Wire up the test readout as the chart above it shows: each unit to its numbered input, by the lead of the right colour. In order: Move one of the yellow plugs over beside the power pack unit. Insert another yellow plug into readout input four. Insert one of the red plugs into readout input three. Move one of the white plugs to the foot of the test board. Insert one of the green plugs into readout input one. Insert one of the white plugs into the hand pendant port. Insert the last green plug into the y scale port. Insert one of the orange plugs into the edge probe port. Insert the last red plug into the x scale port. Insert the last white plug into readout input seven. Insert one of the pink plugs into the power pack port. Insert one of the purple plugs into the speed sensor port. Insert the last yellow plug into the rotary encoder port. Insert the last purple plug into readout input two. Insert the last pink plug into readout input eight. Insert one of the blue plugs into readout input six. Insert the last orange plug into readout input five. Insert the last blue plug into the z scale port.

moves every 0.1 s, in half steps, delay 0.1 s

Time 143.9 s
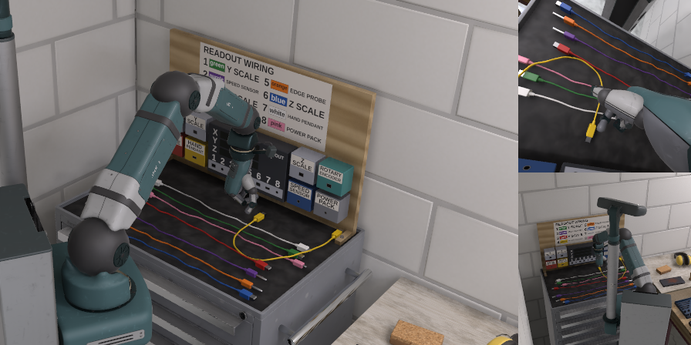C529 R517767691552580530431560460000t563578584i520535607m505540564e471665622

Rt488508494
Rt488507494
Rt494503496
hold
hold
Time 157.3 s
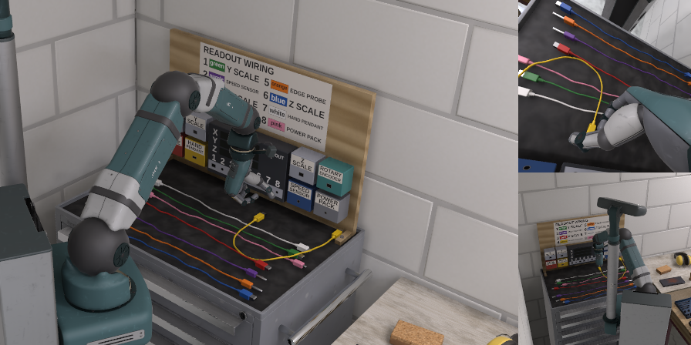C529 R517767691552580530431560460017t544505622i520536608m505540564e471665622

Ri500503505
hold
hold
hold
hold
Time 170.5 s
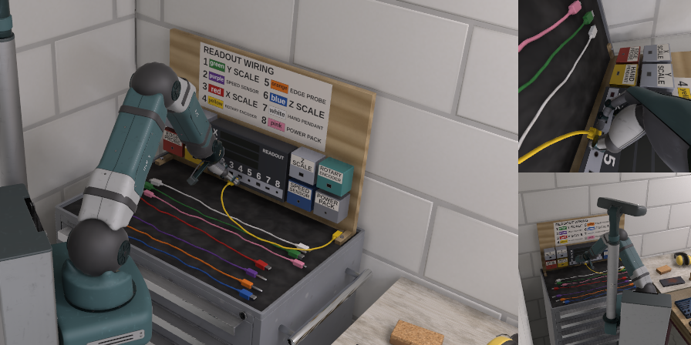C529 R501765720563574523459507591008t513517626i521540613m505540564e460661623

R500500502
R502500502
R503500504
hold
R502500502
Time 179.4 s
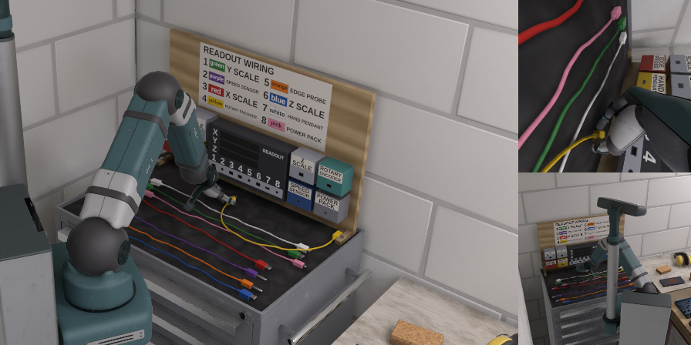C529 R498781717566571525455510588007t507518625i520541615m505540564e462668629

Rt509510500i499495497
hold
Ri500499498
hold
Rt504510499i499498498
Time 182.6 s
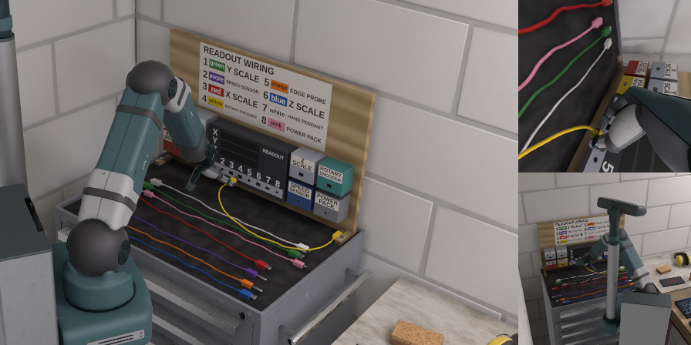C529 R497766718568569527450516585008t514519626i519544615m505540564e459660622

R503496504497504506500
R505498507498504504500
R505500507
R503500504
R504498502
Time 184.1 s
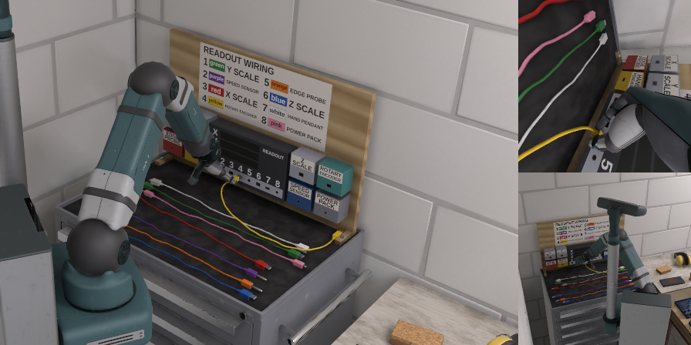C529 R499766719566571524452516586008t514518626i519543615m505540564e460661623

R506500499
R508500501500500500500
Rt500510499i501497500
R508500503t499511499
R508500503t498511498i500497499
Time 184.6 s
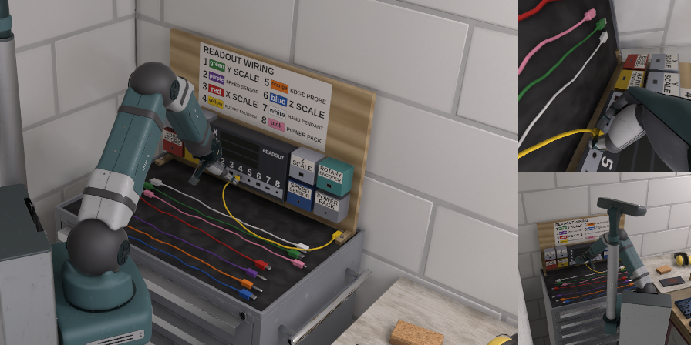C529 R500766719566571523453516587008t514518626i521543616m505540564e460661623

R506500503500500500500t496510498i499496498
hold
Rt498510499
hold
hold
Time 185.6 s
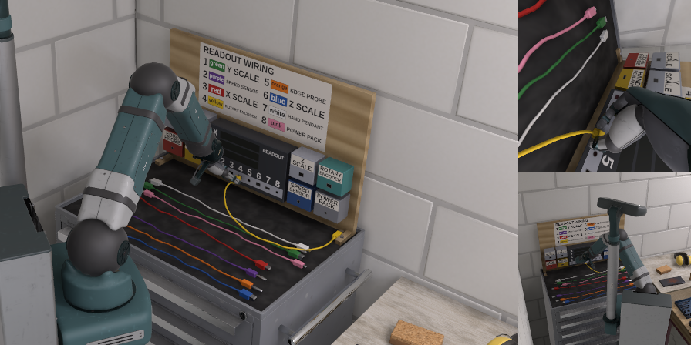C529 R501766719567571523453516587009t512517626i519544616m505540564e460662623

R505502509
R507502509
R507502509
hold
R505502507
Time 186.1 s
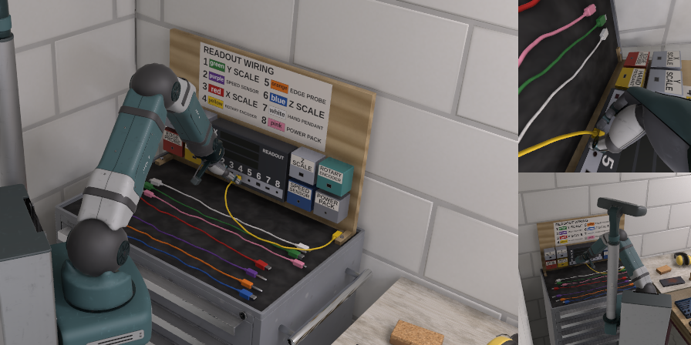C529 R501766720567571523453516587010t512517626i519543616m505540564e461662623

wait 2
R503502506t501511499
R501502508
R503502510
Rt499511499
R505502509i501496498
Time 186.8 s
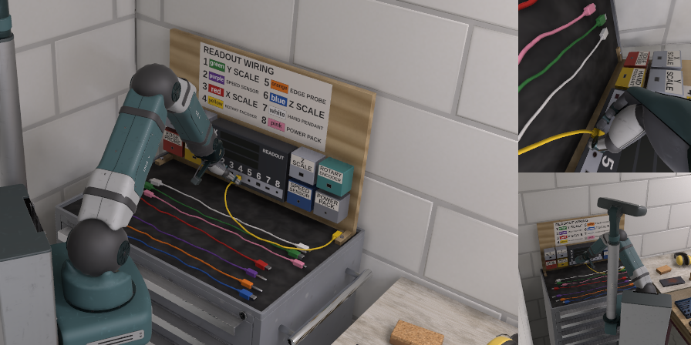C529 R501766721566571523453516587010t514516626i519543616m505540564e461663624

R505502511t496512499i501496499
R505502511
R505502509
hold
hold
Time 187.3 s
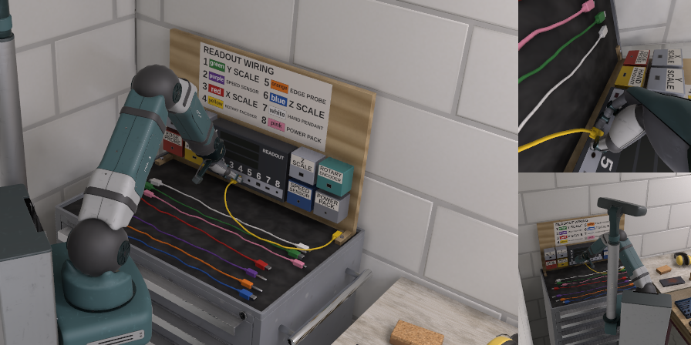C529 R502766722567571523453516587008t510517626i521542616m505540564e461663624

hold
Rt505488499i500499500
Rt509483499i500499500
Rt510480498i500501500
Rt505487498i500501500
Rt497496499
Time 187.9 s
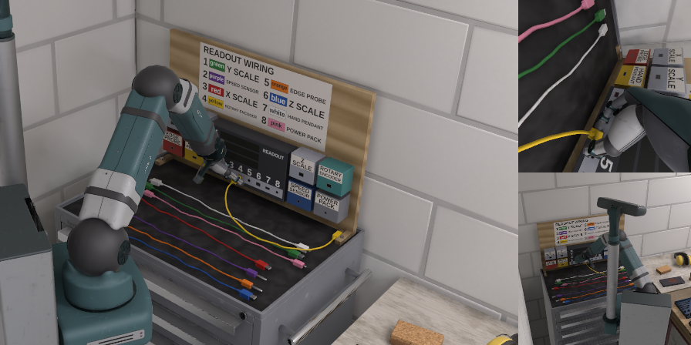C529 R502766723567571523453516587026t519500625i521542616m505540564e461664625

Rt495504499
Rt496506500
Rt499508500
Rt500507500
Rt500506500
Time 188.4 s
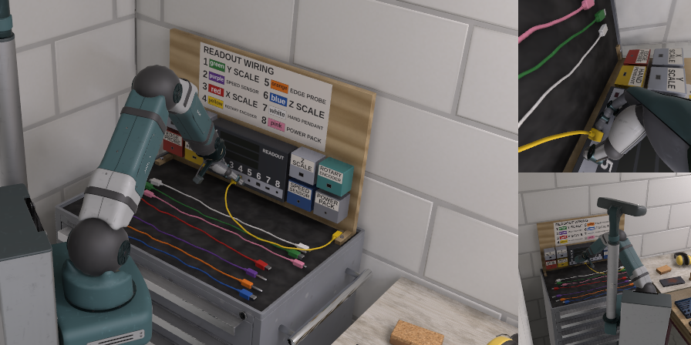C529 R502766722567571523453516587020t515506624i521542616m505540564e461664625

hold
Rt500503500
hold
R498500500
R494500497
R493498493
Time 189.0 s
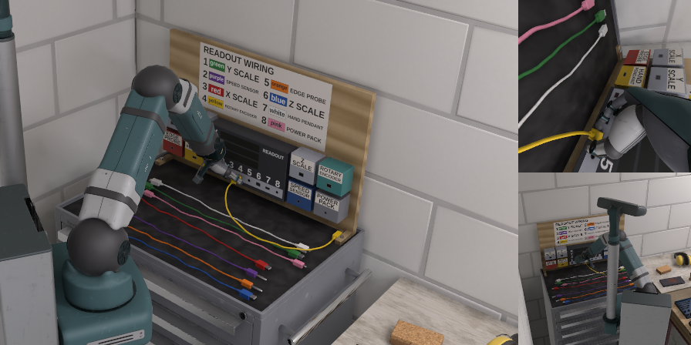C529 R502767722566571523453516587016t515510624i521542616m505540564e461663625

R493498491t501502501
R491498489t501504501
R491500489t500500501
R494500487t500498500
R498500488t500497500
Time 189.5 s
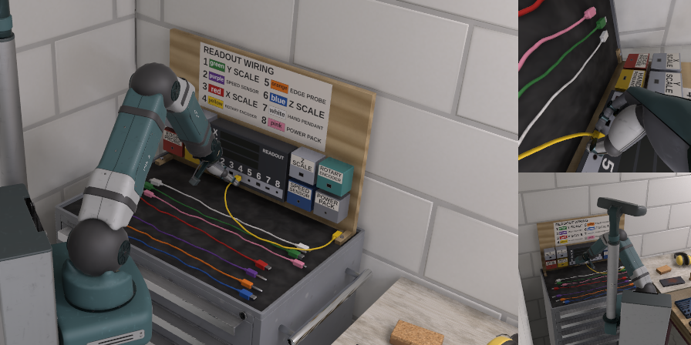C529 R500766719566571523452516587015t515511625i521542616m505540564e460661623

Rt500499499
hold
hold
R502500496
R503500494
R503498494
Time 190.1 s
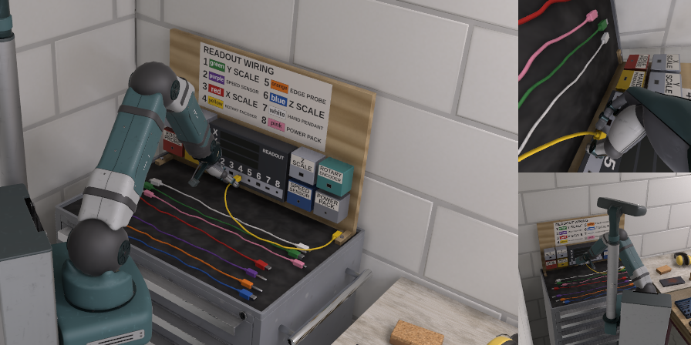C529 R500766718566571523453516587016t515510624i521542616m505540564e460661622

R502498496
hold
R500500498
R500500498
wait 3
Rt498510501
Rt497510502
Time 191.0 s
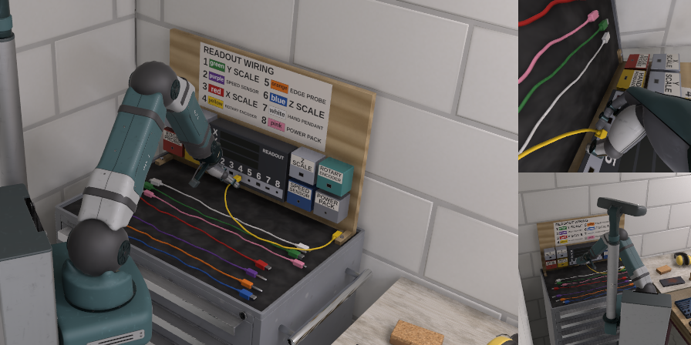C529 R500766717567571523453516587014t515512624i521542616m505540564e460660622

Rt498510501
Rt500512500
Rt502514499
Rt502513499
Rt502513499
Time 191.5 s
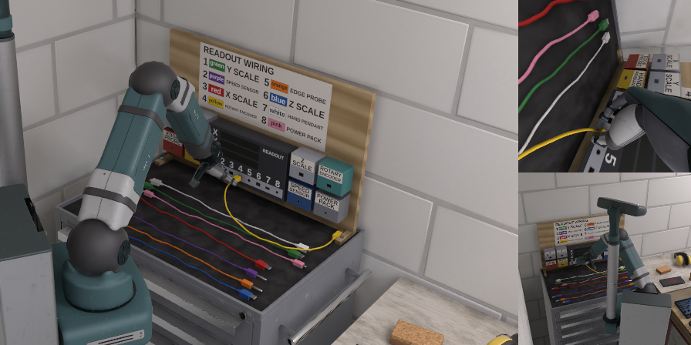C529 R500766717567571523453516587000t514528625i521543617m505540564e460660622

Rt502514498
Rt501516497
Rt501520495
Rt501523493
Rt501524491
hold
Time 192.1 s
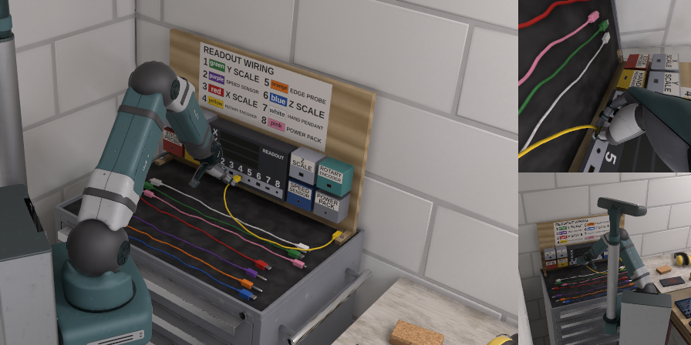C529 R500766717567571523453516587000t515533626i521546618m505540564e460660622

R501502508
hold
R503502510
hold
R504500513t500504499
R504500515t500507498
R504500515t499509498
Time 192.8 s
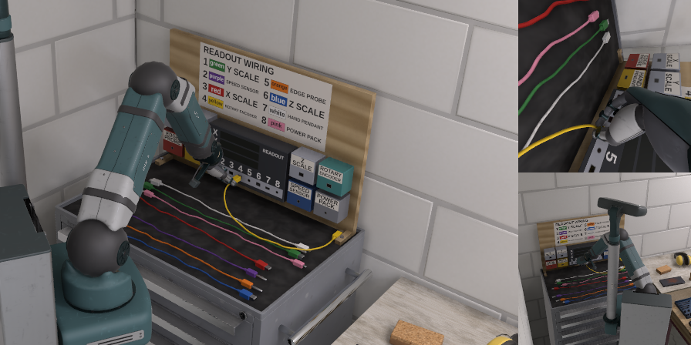C529 R500766717567571522453516587000t516532625i521546618m505540564e460661622

R504502513t498515496
R506502513t496518495
R506502515t494520494
hold
R508502515
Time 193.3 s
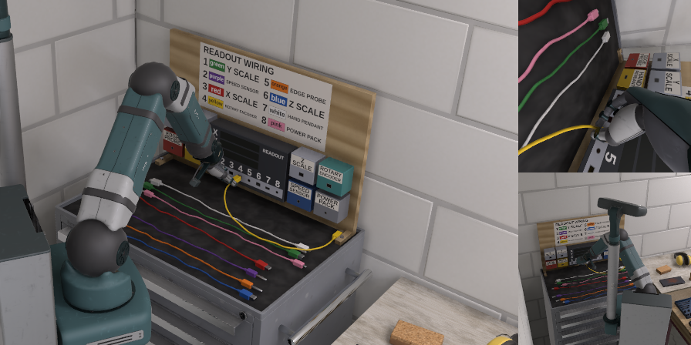C529 R501766717567571522453517587000t517531626i521546618m505540564e460661622

hold
R506502517
Rt497509497
Rt496514496
Rt495518494
R504500515t494522493
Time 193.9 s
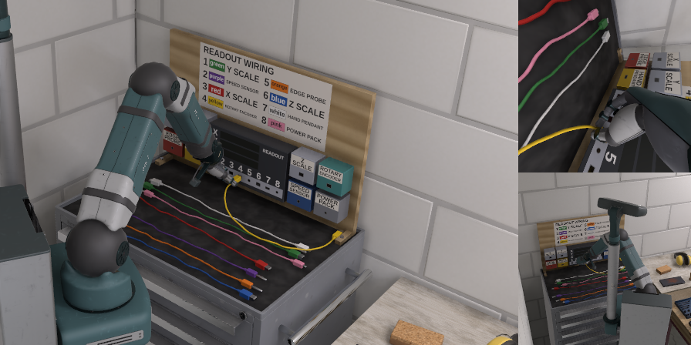C529 R501766717567571522453517587000t517531626i521545617m505540564e460661622

Rt493523492
R504502517t491523491
hold
R504500519
R502500518
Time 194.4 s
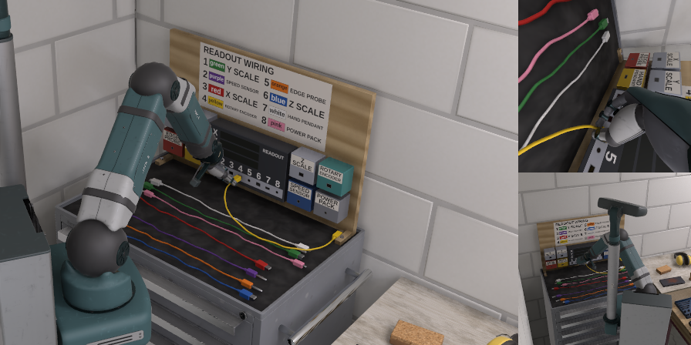C529 R501766717566571522453516587000t515532625i521546618m505540564e461661622

R502500518
Rt500520493
hold
hold
Rt498520493
Rt498517494
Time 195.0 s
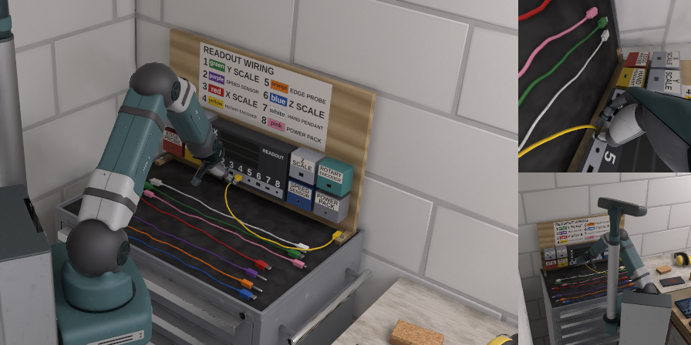C529 R501766718566571522453516587000t515532625i521545618m505540564e461661623

Rt497517494
R499502510
R499500508
R497500506
R498502504
R498502502
R498500502
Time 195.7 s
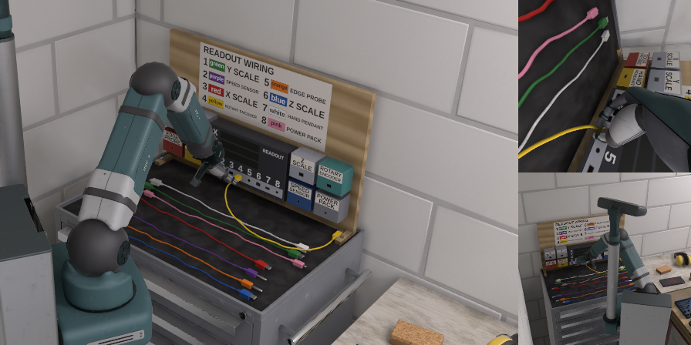C529 R501766717567571523453516587000t514533625i521546618m505540564e460661622

R496500501
R494500499
R492500497t503516495
R492498497
Rt506514496
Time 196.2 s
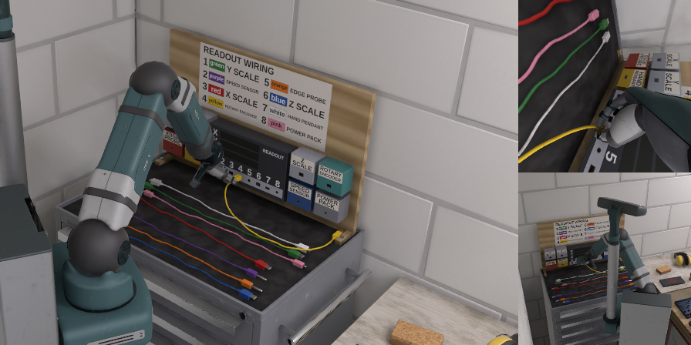C529 R501766717567571523453516587000t512535624i521546618m505540564e460660622

Rt507514495i499495497
Rt508514495
Rt509514495
Rt508494500i498493496
Rt507483502i498492496
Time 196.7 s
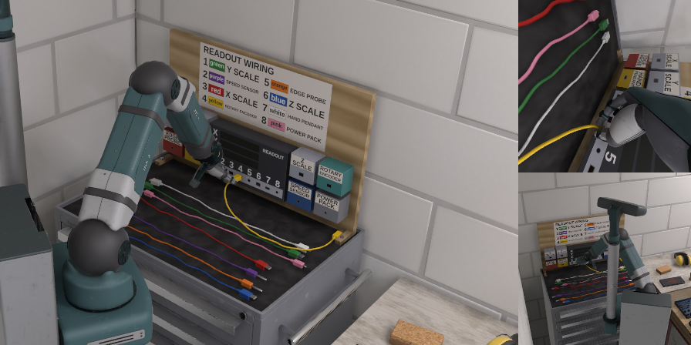C529 R500766717567571523453516587000t514534624i521547619m505540564e460660622

Rt506479502
R498500498t504480500i501492495
Rt497480499i501492495
Ri500499500
Rt496492499i500503502
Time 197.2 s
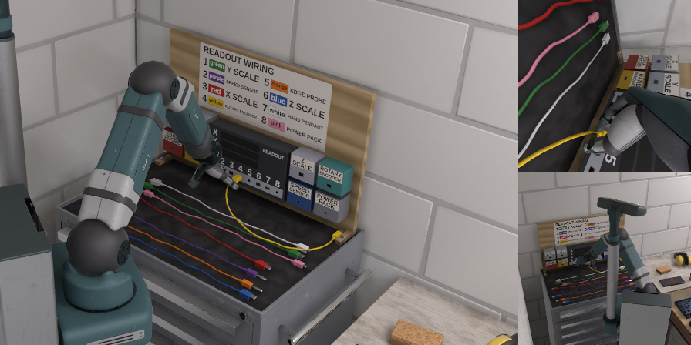C529 R500766717567571523453516587021t517503625i520537614m505540564e460660622

Rt498495499
Ri500503502
Rt499496500i500502501
Rt499498500
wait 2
R493480491
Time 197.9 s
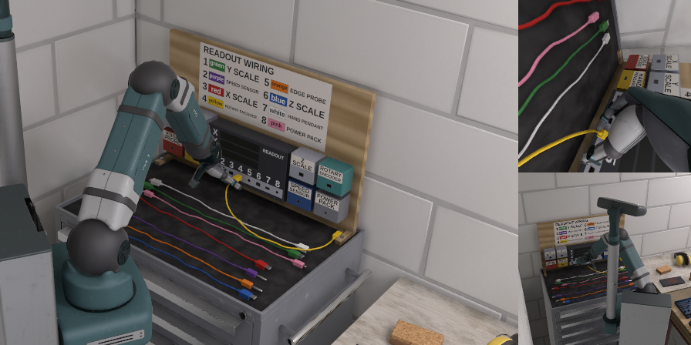C529 R500766717567571523453516587028t515498624i520541616m505540564e460660622

R486460480498498500500
R484452470492498503500
R486460464487500504500
R495476477
R499492492496500501500
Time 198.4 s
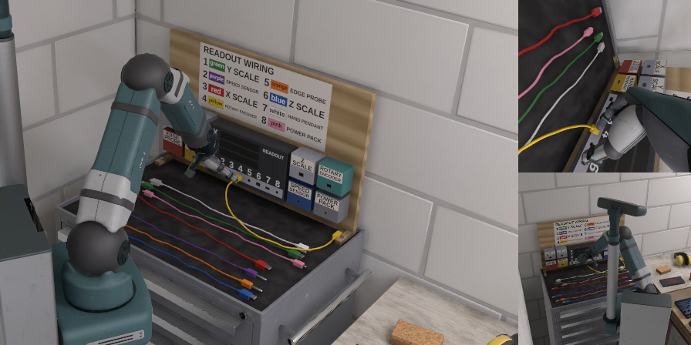C529 R496757710565573520452520585028t515498624i520541616m505540564e457652613

hold
hold
hold
R505498489499506506500
R511496475499514512500
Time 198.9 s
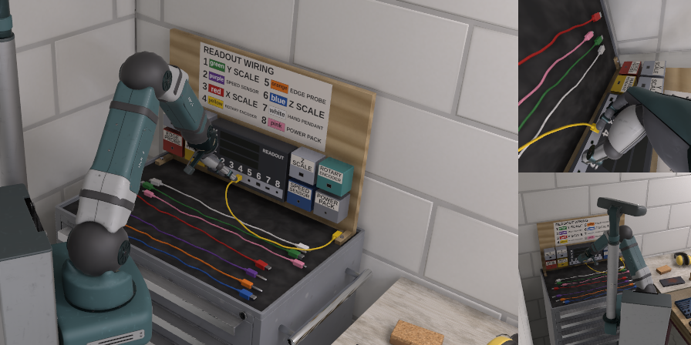C529 R497757709565574518452521585028t515498624i520541616m505540564e457652613

R517494462496520516500
R520494454496526520500
R521496448495530522500
R523496448496530520500
R524498449496530520500
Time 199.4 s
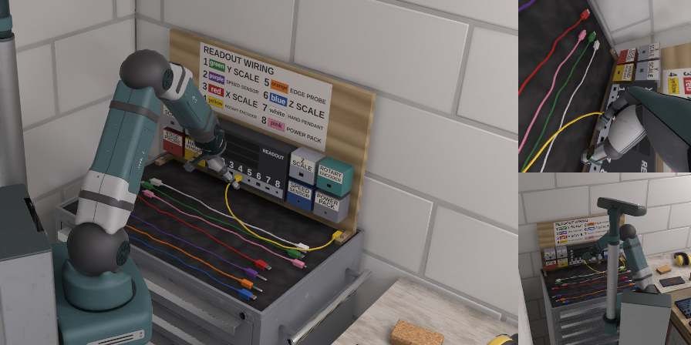C529 R501756698554584502469517594028t515498624i520541616m505540564e458649607

R526498451496532520500
R526500453498532520500
R524500453498532518500
R526502451498532516500
R526502449498532516500
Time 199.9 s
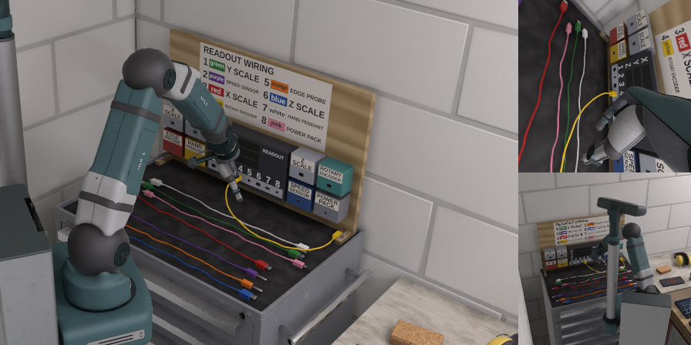C529 R506756684536592486495516599028t515498624i520541616m505540564e460646602

R526504449498532516500
R526506449500532516500
R526508449500534514500
R526510449500534514500
R526510451500534514500
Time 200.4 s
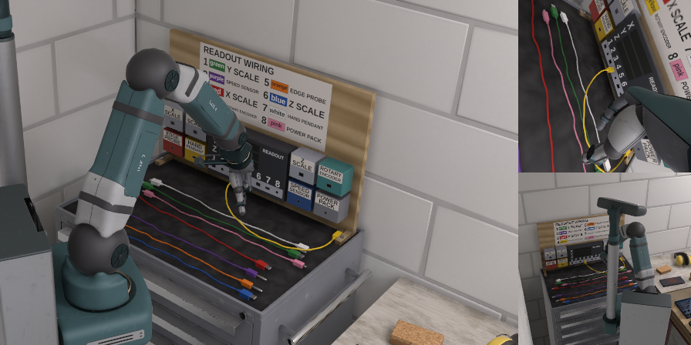C529 R513758669514596477526518595028t515498624i520541616m505540564e463645597

R526512451500532514500
R526514451500532514500
R526514453501534512500
R526518455501534512500
R527522457500534514500
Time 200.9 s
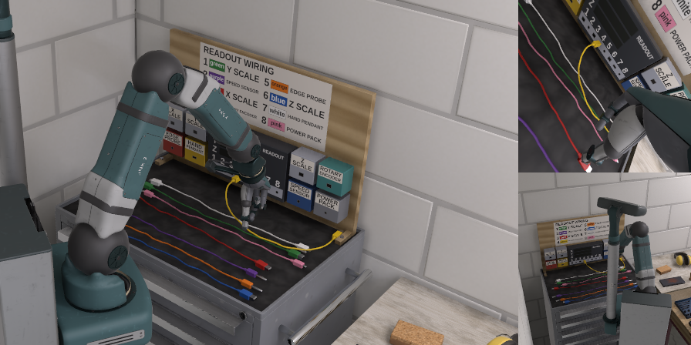C529 R518762658497597477550522584028t515498624i520541616m505540564e466645594

R527524461498534514500
R527528463498532514500
R528542467499532512500
R527554475499530512500
R520556482497522510500
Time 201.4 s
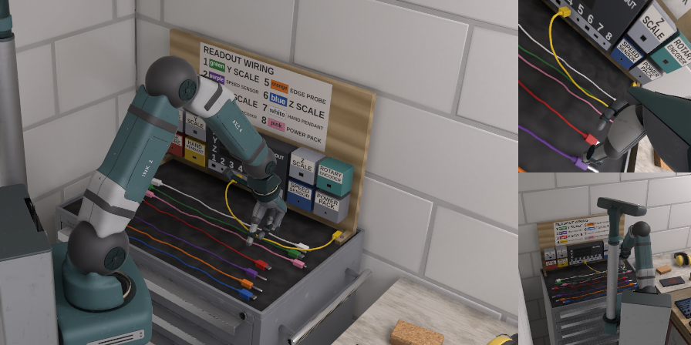C529 R524772648475595480571532562028t515498624i520541616m505540564e475649597

R511546489497512506500
R505524495500506502500
hold
R500500498
hold
